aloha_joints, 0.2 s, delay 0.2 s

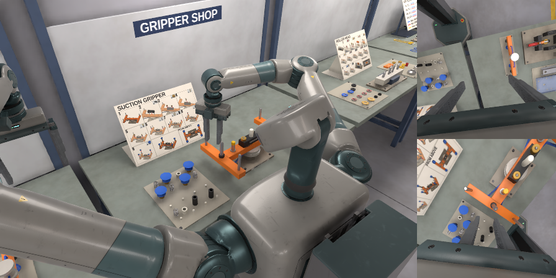R joints 111 32 -98 106 -73 88 132, 566 -128 207, 0 0 -100, -86 -50 0, 41. L joints -23 132 31 87 128 -93 18, 544 472 376, 0 0 -100, 0 100 0, 128. Torso joints 678. Base. Camera -194 397 887, 67 -44 -59, -56 -83 -2
[-0.397, 2.299, 0.537, 1.523, 2.229, -1.615, 0.311, 1.00, 1.931, 0.560, -1.708, 1.844, -1.269, 1.544, 2.304, 0.32, 0.678, 0.000, 0.000, 0.000]

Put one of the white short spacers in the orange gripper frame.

[-0.397, 2.299, 0.537, 1.523, 2.229, -1.615, 0.311, 1.00, 1.899, 0.458, -1.672, 1.889, -1.285, 1.521, 2.119, 0.29, 0.678, 0.000, 0.000, 0.000]
